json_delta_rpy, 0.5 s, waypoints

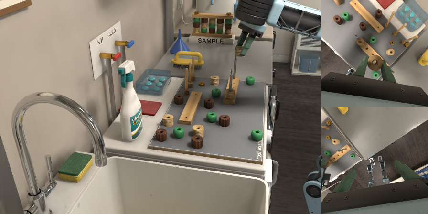R 428 -56 1173, 0 0 -100, 0 -100 0, 110. L 438 216 1041, 24 32 -91, 80 -60 0, 36. Base. Camera -92 1441 1509, 53 -69 -48, -80 -59 -3

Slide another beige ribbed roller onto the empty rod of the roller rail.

{"right": {"position": {"x": -0.1, "y": -0.1, "z": 0.2}}, "left": {"position": {"x": 18.3, "y": -65.6, "z": -5.1}, "rotation": {"roll": -0.3, "pitch": -0.3, "yaw": -4.0}, "grip": 0.24}, "base": {"forward": -0.2, "left": 0.1, "turn_left": 0.0}}
